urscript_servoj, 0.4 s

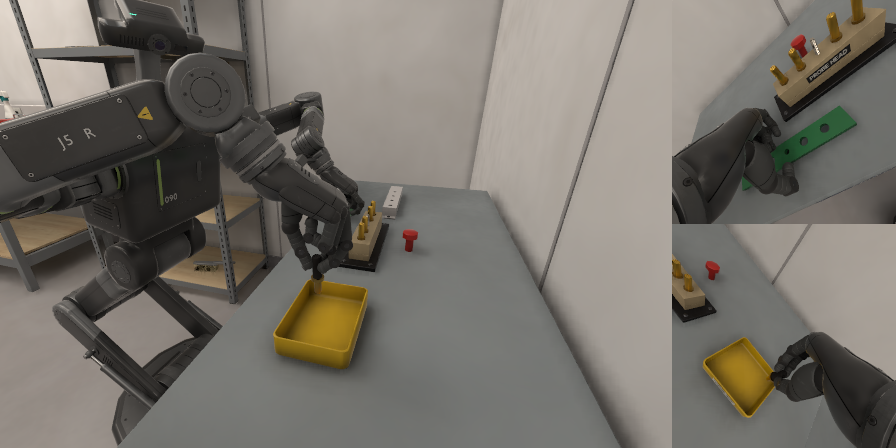R joints 113 54 -82 96 88 -72 19, 572 -231 144, 0 -1 -100, 90 43 -1, 5, tips 14 36 124, 23 56 125, 6 55 125, -10 43 56, -22 42 51. L joints 132 61 -124 136 58 -69 87, 440 228 13, 0 0 -100, -100 -9 0, 28, tips 16 -17 107, 16 -77 107, 6 -43 74, -10 -40 66, -22 -39 60. Torso joints 177. Base. Camera 726 -554 351, -33 85 -40, 93 36 0
servoj([1.9686, 0.9357, -1.4348, 1.6728, 1.5383, -1.2630, 0.3248]) # right
rq_move(243) # right
set_thumb([0.014, 0.036, 0.124]) # right
set_index([0.023, 0.056, 0.125]) # right
set_middle([0.006, 0.055, 0.125]) # right
set_ring([-0.010, 0.043, 0.056]) # right
set_little([-0.022, 0.042, 0.051]) # right
servoj([2.3112, 1.0657, -2.1729, 2.3737, 1.0188, -1.2075, 1.5107]) # left
rq_move(181) # left
set_thumb([0.016, -0.017, 0.107]) # left
set_index([0.016, -0.077, 0.107]) # left
set_middle([0.006, -0.043, 0.074]) # left
set_ring([-0.010, -0.040, 0.066]) # left
set_little([-0.022, -0.039, 0.060]) # left
set_torso([0.177])
set_base([0.000, 0.000, 0.0000])

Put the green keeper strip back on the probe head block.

rq_move(255) # right
set_thumb([0.015, 0.045, 0.122]) # right
set_index([0.022, 0.050, 0.123]) # right
set_middle([0.005, 0.049, 0.123]) # right
set_little([-0.021, 0.041, 0.052]) # right
servoj([2.2310, 1.0708, -2.1552, 2.3732, 0.9481, -1.2077, 1.5335]) # left
rq_move(179) # left
set_thumb([0.016, -0.017, 0.106]) # left
set_index([0.016, -0.078, 0.107]) # left
set_middle([0.006, -0.044, 0.074]) # left
set_little([-0.021, -0.039, 0.060]) # left
